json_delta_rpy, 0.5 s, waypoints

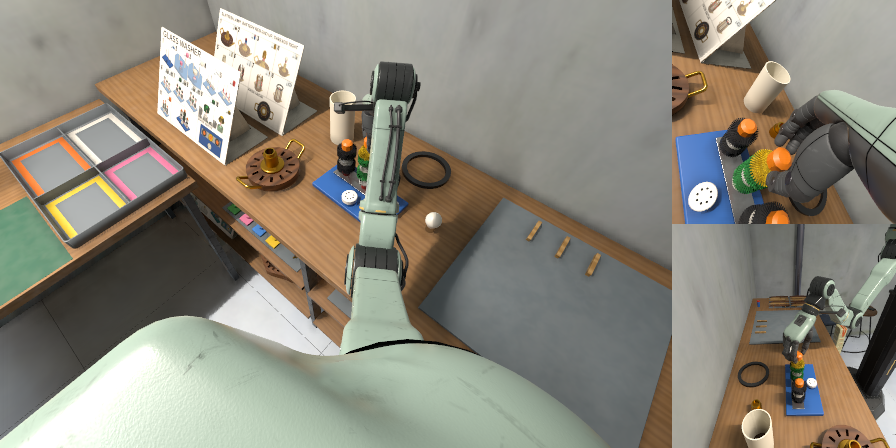R 626 414 212, 1 -1 -100, 77 64 0, 36, tips 20 28 148, 30 84 150, 8 83 150, -13 48 80. Base. Camera 83 48 767, 42 38 -82, 67 -74 0

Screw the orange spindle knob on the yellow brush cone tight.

{"arm": {"position": {"x": 0.8, "y": -0.1, "z": 0.5}, "rotation": {"roll": 0.6, "pitch": 0.3, "yaw": 47.3}, "grip": 0.29, "thumb": {"thumb_x": 0.1, "thumb_y": 1.9, "thumb_z": 0.0}, "index": {"index_x": 0.0, "index_y": -4.0, "index_z": -1.0}, "middle": {"middle_x": 0.0, "middle_y": -2.5, "middle_z": 0.0}, "ring": {"ring_x": 0.0, "ring_y": -0.2, "ring_z": -0.2}}}
